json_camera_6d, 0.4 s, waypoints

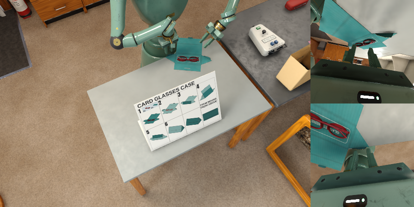R 83 -330 1475, 7 46 88, -86 47 -18, 26. L 298 -370 1461, -59 63 50, 45 78 -45, 36. Base. Camera 1201, -6 -47 -88
{"right": {"position": [0.083, -0.330, 1.475], "rotation": [0.502, 0.749, -0.432, -0.862, 0.472, -0.183], "gripper": 0.026}, "left": {"position": [0.298, -0.370, 1.461], "rotation": [0.672, 0.040, 0.739, 0.445, 0.776, -0.447], "gripper": 0.036}, "base": [0.000, 0.000, 0.000]}

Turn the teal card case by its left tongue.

{"right": {"position": [0.084, -0.330, 1.477], "rotation": [0.739, 0.572, -0.355, -0.671, 0.671, -0.315], "gripper": 0.026}, "left": {"position": [0.298, -0.370, 1.461], "rotation": [0.672, 0.040, 0.739, 0.445, 0.776, -0.447], "gripper": 0.036}, "base": [0.000, 0.000, 0.000]}
